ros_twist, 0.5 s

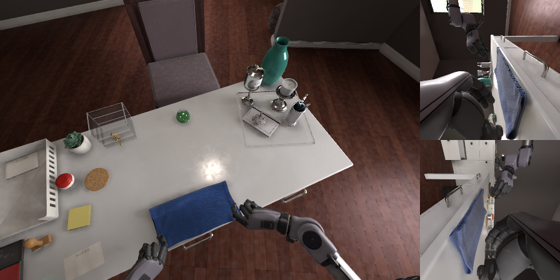R 284 -169 828, 82 17 -56, -5 97 22, 40, tips 15 19 124, 23 75 125, 5 74 125, -11 40 66, -27 38 60. L 273 162 828, 82 -11 -56, -2 98 -22, 40, tips 15 -19 124, 23 -74 125, 5 -74 125, -11 -40 66, -27 -38 59. Base. Head -20 62. Camera 220 -22 1544, 44 -16 -88, -34 -94 0

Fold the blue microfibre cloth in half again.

right_twist: {linear: {x: 0.019, y: -0.041, z: 0.024}, angular: {x: 0.03, y: 0.49, z: -0.23}}
right_gripper: {position: 0.041}
right_thumb: {thumb_x: 0.000, thumb_y: 0.000, thumb_z: 0.000}
right_index: {index_x: 0.000, index_y: 0.000, index_z: 0.000}
right_middle: {middle_x: 0.000, middle_y: 0.000, middle_z: 0.000}
right_ring: {ring_x: 0.000, ring_y: 0.000, ring_z: 0.000}
right_little: {little_x: 0.000, little_y: 0.000, little_z: 0.000}
left_twist: {linear: {x: 0.026, y: 0.045, z: 0.025}, angular: {x: -0.06, y: 0.47, z: 0.24}}
left_gripper: {position: 0.040}
left_thumb: {thumb_x: 0.000, thumb_y: 0.000, thumb_z: 0.000}
left_index: {index_x: 0.000, index_y: 0.000, index_z: 0.000}
left_middle: {middle_x: 0.000, middle_y: 0.000, middle_z: 0.000}
left_ring: {ring_x: 0.000, ring_y: 0.000, ring_z: 0.000}
left_little: {little_x: 0.000, little_y: 0.000, little_z: 0.000}
cmd_vel: {linear: {x: 0.000, y: 0.000}, angular: {z: 0.000}}
head: {pan: 0.00, tilt: 0.00}
